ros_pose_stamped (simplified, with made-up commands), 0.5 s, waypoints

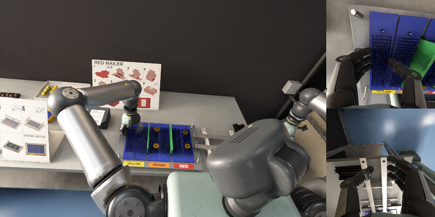R 477 -479 97, -3 1 -100, -100 -1 3, 31, tips 0 -25 145, 23 24 147, 0 23 147, -23 24 147. L 543 286 28, -2 -3 -100, -1 -100 3, 38, tips 0 27 145, 23 -29 146, 0 -29 146, -23 -29 146. Base. Camera -83 214 806, 73 -9 -68, -2 -99 11
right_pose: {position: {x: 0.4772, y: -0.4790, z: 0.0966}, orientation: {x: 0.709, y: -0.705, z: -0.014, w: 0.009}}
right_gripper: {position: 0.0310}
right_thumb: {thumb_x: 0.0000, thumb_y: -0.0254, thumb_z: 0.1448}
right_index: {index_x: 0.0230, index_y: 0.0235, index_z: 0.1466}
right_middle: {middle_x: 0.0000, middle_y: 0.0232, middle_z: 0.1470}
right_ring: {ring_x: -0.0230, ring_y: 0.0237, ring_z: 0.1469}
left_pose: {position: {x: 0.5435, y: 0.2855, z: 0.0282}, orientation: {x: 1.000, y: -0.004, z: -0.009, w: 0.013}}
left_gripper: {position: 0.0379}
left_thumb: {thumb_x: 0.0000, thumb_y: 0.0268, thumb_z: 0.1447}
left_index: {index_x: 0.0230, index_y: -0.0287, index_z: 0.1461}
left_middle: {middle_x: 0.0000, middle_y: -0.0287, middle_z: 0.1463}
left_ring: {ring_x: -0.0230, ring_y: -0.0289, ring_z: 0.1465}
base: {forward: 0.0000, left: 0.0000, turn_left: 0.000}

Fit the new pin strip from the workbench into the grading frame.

right_pose: {position: {x: 0.4768, y: -0.4794, z: 0.0967}, orientation: {x: 0.709, y: -0.705, z: -0.015, w: 0.008}}
right_gripper: {position: 0.0309}
right_thumb: {thumb_x: 0.0000, thumb_y: -0.0258, thumb_z: 0.1448}
right_index: {index_x: 0.0230, index_y: 0.0235, index_z: 0.1465}
right_middle: {middle_x: 0.0000, middle_y: 0.0234, middle_z: 0.1469}
right_ring: {ring_x: -0.0230, ring_y: 0.0238, ring_z: 0.1468}
left_pose: {position: {x: 0.5434, y: 0.2851, z: 0.0241}, orientation: {x: 1.000, y: -0.004, z: -0.009, w: 0.012}}
left_gripper: {position: 0.0228}
left_thumb: {thumb_x: 0.0000, thumb_y: 0.0138, thumb_z: 0.1409}
left_index: {index_x: 0.0230, index_y: -0.0209, index_z: 0.1444}
left_middle: {middle_x: 0.0000, middle_y: -0.0201, middle_z: 0.1445}
left_ring: {ring_x: -0.0230, ring_y: -0.0203, ring_z: 0.1446}
base: {forward: -0.0001, left: 0.0000, turn_left: 0.000}
